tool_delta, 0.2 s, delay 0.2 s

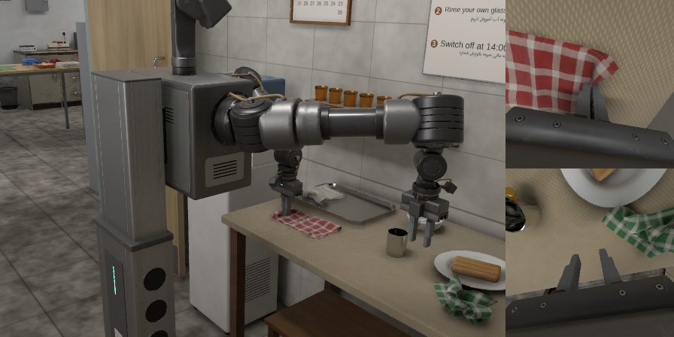R 449 567 1183, 0 100 0, 63 0 -77, 32. L 129 675 1611, 1 100 0, -63 0 77, 2. Base. Camera 689, 1 31 95, 100 -2 0

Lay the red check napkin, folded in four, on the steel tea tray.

R501500501500500500500 L500497496499501500498 B500500500
